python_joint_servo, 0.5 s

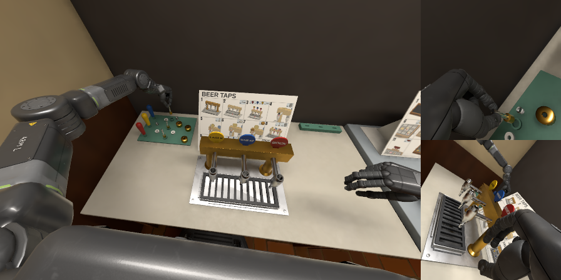R joints 105 114 -110 112 143 -71 -85, 252 -386 222, 14 38 -91, 31 86 40, 26, tips 15 26 124, 24 67 126, 7 68 126, -10 40 66, -21 39 60. L joints 83 41 -92 55 95 -43 -10, 661 309 133, 1 0 -100, -93 37 -1, 0, tips 15 -37 124, 16 -55 126, 6 -45 64, -10 -42 57, -22 -41 52. Torso joints 322. Base. Head 7 52. Camera 76 8 625, 60 7 -80, 12 -99 0
right.servo_j([1.839, 1.988, -1.928, 1.949, 2.491, -1.239, -1.479])
right.gripper.move(0.026)
right.move_thumb(0.015, 0.026, 0.124)
right.move_index(0.024, 0.067, 0.126)
right.move_middle(0.007, 0.068, 0.126)
right.move_ring(-0.010, 0.040, 0.066)
right.move_little(-0.021, 0.039, 0.060)
left.servo_j([1.441, 0.707, -1.611, 0.967, 1.657, -0.745, -0.168])
left.gripper.move(0.000)
left.move_thumb(0.015, -0.037, 0.124)
left.move_index(0.016, -0.055, 0.126)
left.move_middle(0.006, -0.045, 0.064)
left.move_ring(-0.010, -0.042, 0.057)
left.move_little(-0.022, -0.041, 0.052)
torso.move(0.322)
base.move(0.000, 0.000, 0.000)
head.move(0.119, 0.902)

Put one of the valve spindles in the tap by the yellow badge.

right.servo_j([1.840, 1.992, -1.913, 1.953, 2.491, -1.246, -1.466])
right.move_thumb(0.015, 0.025, 0.124)
right.move_index(0.024, 0.066, 0.126)
left.servo_j([1.589, 0.814, -1.656, 1.274, 1.636, -0.840, -0.073])
left.move_thumb(0.016, -0.044, 0.122)
left.move_index(0.017, -0.048, 0.123)
left.move_ring(-0.010, -0.041, 0.058)
left.move_little(-0.021, -0.041, 0.052)
torso.move(0.317)
head.move(0.116, 0.902)
